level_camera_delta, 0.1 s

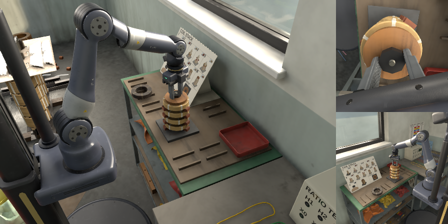R 8 670 965, 0 100 0, 71 0 70, 41. Base. Camera 881, -3 62 78, 100 4 0

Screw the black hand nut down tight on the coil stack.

R499501500499552501488
